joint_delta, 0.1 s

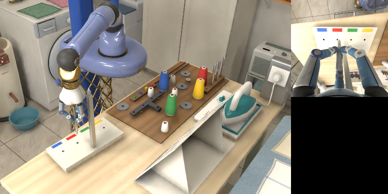R joints 47 57 -34 52 28 78 -126, 356 -534 142, -1 1 -100, 61 80 0, 6, tips 0 -12 146, 10 5 146, -9 5 146. Torso joints 593. Base. Camera 1094 -1110 916, -47 65 -59, 79 61 4

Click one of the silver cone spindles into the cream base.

R508534509461507493516494t500511494i486492491m514491491 B500500500
